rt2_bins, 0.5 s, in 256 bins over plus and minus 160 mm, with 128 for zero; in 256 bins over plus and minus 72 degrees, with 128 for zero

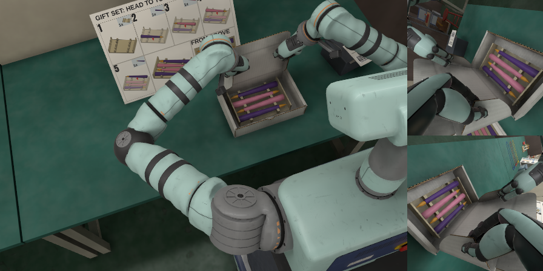R 506 -87 166, 35 -22 -91, 8 98 -20, 0, tips 15 30 105, 18 43 105, 4 44 102. L 504 88 166, 35 22 -91, -8 98 21, 0, tips 14 -32 105, 15 -43 105, 4 -42 102. Base. Camera -75 312 1065, 42 -9 -90, -32 -95 -5

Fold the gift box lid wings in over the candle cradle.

0 128 128 128 128 128 128 228 128 115 131 129 137 130 128 133 129 128 128 128 128 128 128 232 130 141 131 126 118 130 128 123 128 128 128 128
